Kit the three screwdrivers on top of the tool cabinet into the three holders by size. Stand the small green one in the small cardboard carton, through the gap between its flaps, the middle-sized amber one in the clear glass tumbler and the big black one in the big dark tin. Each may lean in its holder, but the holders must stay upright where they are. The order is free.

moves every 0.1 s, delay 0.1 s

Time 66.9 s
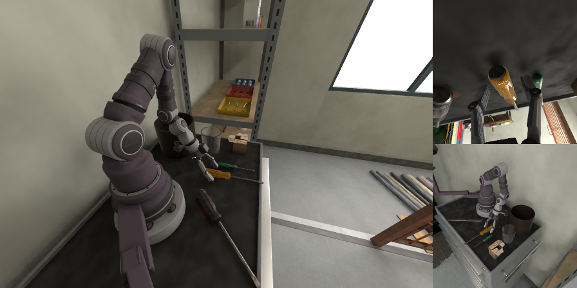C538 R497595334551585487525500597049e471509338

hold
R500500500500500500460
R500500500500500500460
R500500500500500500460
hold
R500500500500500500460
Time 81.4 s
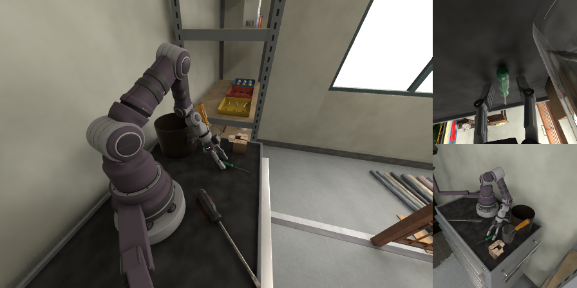C538 R507595347552585488523500597036e478513337

hold
hold
hold
hold
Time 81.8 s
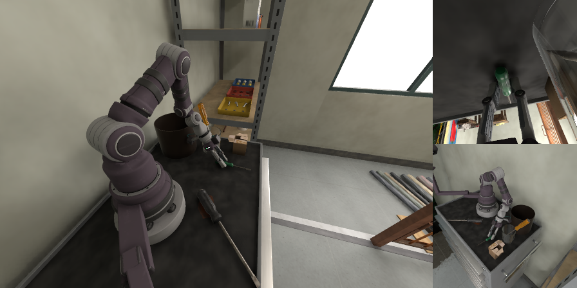C538 R507595347552585488523500597015e478513337

hold
hold
hold
R500491500
R500482500501502500500
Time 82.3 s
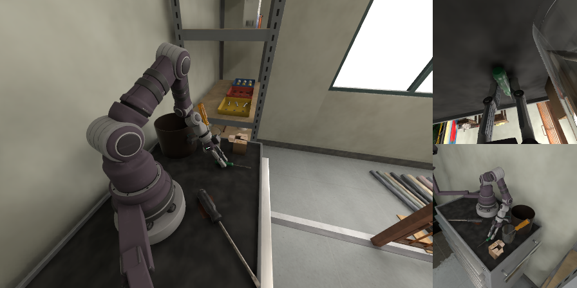C538 R507595347552585488523500597015e478513337

R501470500507509498500
R502463501514517496500
R503463502518522495500
R504467503518522495500
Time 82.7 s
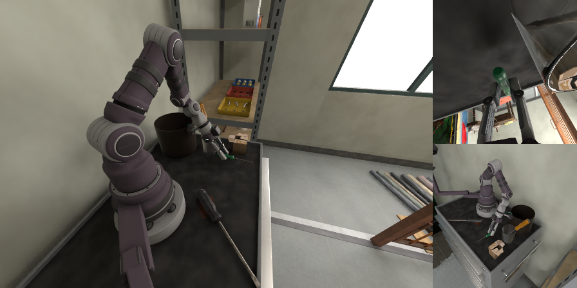C538 R507584347553585491535489593015e476506332

R503479502513516496500
R502490501
hold
hold
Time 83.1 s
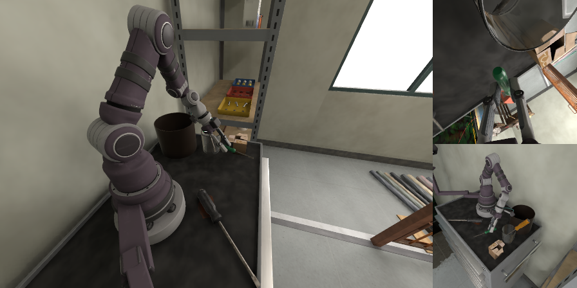C538 R508577348555583493550474583015e474500327

hold
R503488503508509499500
R506475505518520497500
R509464507527531495500
R511460509532536495500
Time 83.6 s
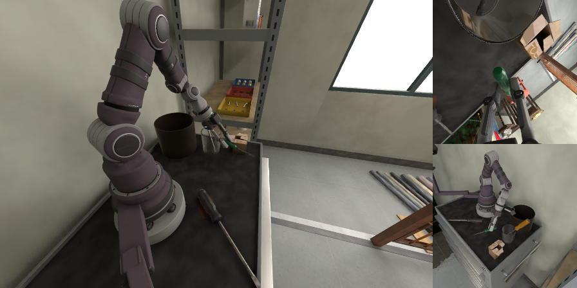C538 R510570349556583497564459565015e472497323

R512461510535539495500
R514463510537539496500
R514468510538539497500
R514472511539538499500
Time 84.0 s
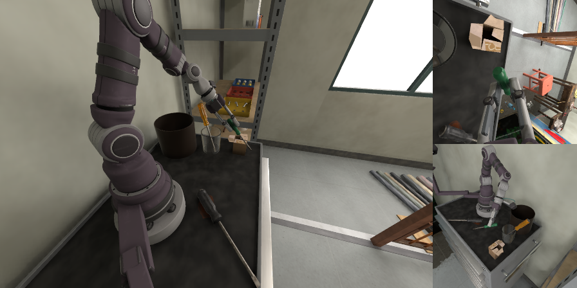C538 R514558352560580504579440513015e469494318

R514478511539538500500
R514482511539537501500
R514488510540537502500
R514493510540536503500
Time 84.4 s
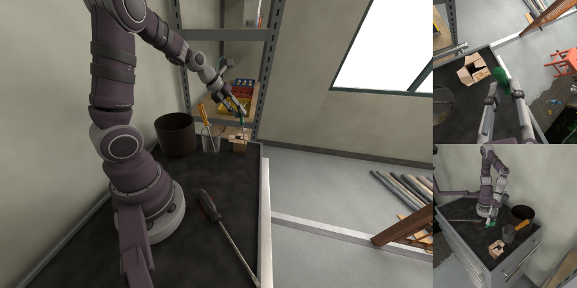C538 R519550356564576513569450448015e468493316

R513499510541536504500
R512505509541535505500
R511512508542534506500
R509517507541532507500
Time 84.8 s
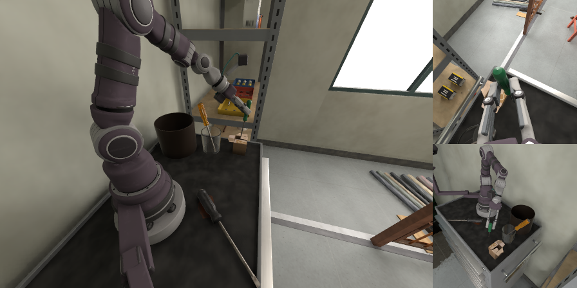C538 R524551360568570522532498405015e471494316

R506519505536527507500
R503517503528521506500
R501510501516512504500
R500504500507505502500
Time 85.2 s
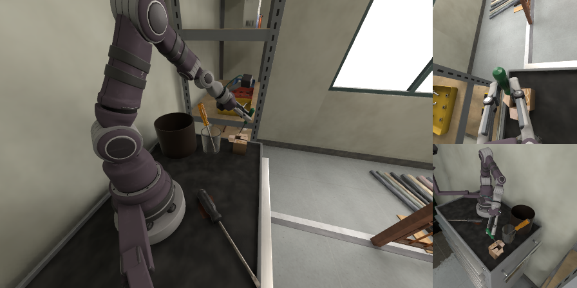C538 R526557361570566527506533406015e475496318

R500501500
hold
hold
R499506501
R499512502500501499500
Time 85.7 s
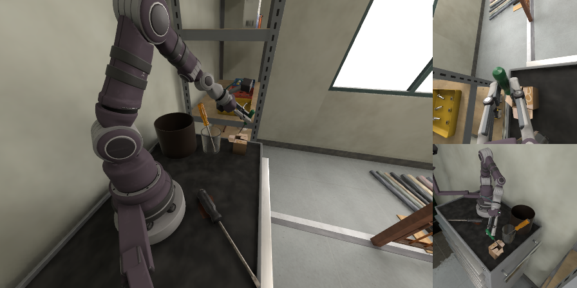C538 R526557361570566528503536407015e475496318

R498519503
R498523504
R497525504e514514512
R497526505e513515512
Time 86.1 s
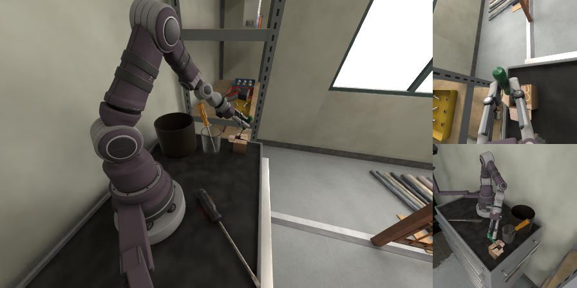C538 R525564363571565527503536407015e478499322

R498523504
R498520504
R499515503
R498511502
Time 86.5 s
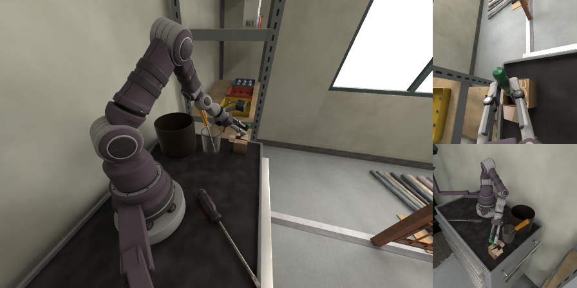C538 R524573364571565527503536407015e482505327

R499506501
R500503500500500501500
R500500500
hold
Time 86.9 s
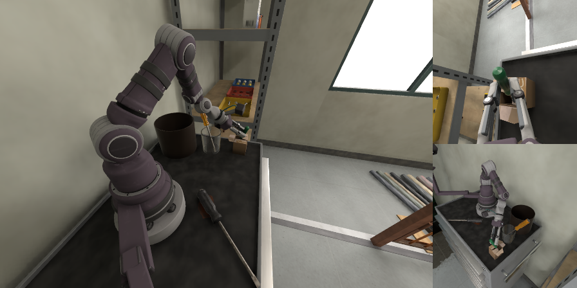C538 R524575364571566527502536407015e483506328

hold
R500500500500500500523
hold
hold
